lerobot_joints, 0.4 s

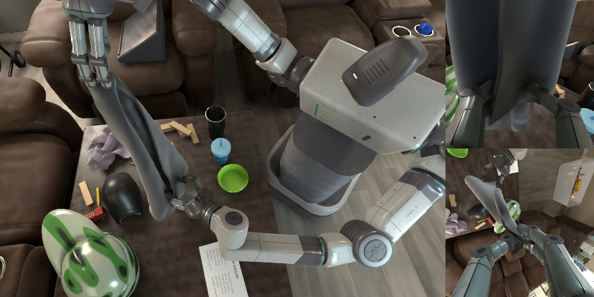R joints 0 140 74 62 119 -102 -18, 702 -370 768, 46 17 -87, 60 66 45, 0, tips 0 -7 146, 12 3 147, -12 5 147. L joints 94 -3 -68 58 -65 42 -153, 684 -317 333, -3 -96 -29, -100 3 0, 24, tips 0 21 145, 12 -20 146, -12 -20 146. Torso joints 20. Camera 810 -32 1060, -38 -30 -87, -62 79 0
{"right_j1.pos": 0.1, "right_j2.pos": 140.3, "right_j3.pos": 73.8, "right_j4.pos": 62.3, "right_j5.pos": 118.7, "right_j6.pos": -102.5, "right_j7.pos": -18.3, "right_grip.pos": 0, "right_thumb_x.pos": 0.0, "right_thumb_y.pos": -7.3, "right_thumb_z.pos": 145.6, "right_index_x.pos": 11.5, "right_index_y.pos": 2.7, "right_index_z.pos": 146.7, "right_middle_x.pos": -11.5, "right_middle_y.pos": 4.6, "right_middle_z.pos": 146.7, "left_j1.pos": 93.9, "left_j2.pos": -2.7, "left_j3.pos": -68.0, "left_j4.pos": 58.4, "left_j5.pos": -64.6, "left_j6.pos": 42.4, "left_j7.pos": -153.1, "left_grip.pos": 19, "left_thumb_x.pos": 0.0, "left_thumb_y.pos": 20.9, "left_thumb_z.pos": 145.4, "left_index_x.pos": 11.5, "left_index_y.pos": -19.6, "left_index_z.pos": 146.2, "left_middle_x.pos": -11.5, "left_middle_y.pos": -19.8, "left_middle_z.pos": 146.3, "t1.pos": 20.1}

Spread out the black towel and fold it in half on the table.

{"right_j1.pos": 0.1, "right_j2.pos": 140.3, "right_j3.pos": 73.8, "right_j4.pos": 62.2, "right_j5.pos": 118.7, "right_j6.pos": -102.6, "right_j7.pos": -18.4, "right_grip.pos": 0, "right_thumb_x.pos": 0.0, "right_thumb_y.pos": 23.9, "right_thumb_z.pos": 124.4, "right_index_x.pos": 11.5, "right_index_y.pos": -21.8, "right_index_z.pos": 131.5, "right_middle_x.pos": -11.5, "right_middle_y.pos": -20.8, "right_middle_z.pos": 131.7, "left_j1.pos": 93.9, "left_j2.pos": -2.7, "left_j3.pos": -68.0, "left_j4.pos": 58.4, "left_j5.pos": -64.6, "left_j6.pos": 42.4, "left_j7.pos": -153.1, "left_grip.pos": 19, "left_thumb_x.pos": 0.0, "left_thumb_y.pos": 20.8, "left_thumb_z.pos": 145.3, "left_index_x.pos": 11.5, "left_index_y.pos": -19.8, "left_index_z.pos": 146.2, "left_middle_x.pos": -11.5, "left_middle_y.pos": -19.9, "left_middle_z.pos": 146.2, "t1.pos": 20.2}
